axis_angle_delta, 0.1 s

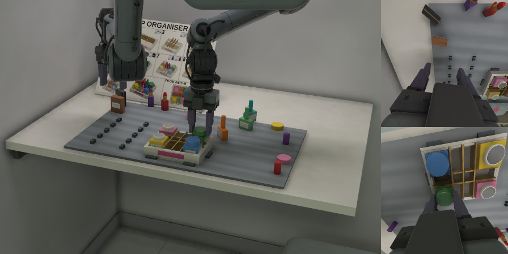R 232 37 71, 0 0 -100, 43 90 0, 40. L 477 284 133, 0 0 -100, -61 -79 0, 66. Base. Camera -1319 312 767, 90 -14 -40, -14 -99 3

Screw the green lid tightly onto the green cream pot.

right position: 0.0 0.0 -0.1; rotation: 0.00 0.00 -1.00 8.5; gripper: 3.2
left position: 0.0 0.0 0.0
base: 0.0 0.0 0.0
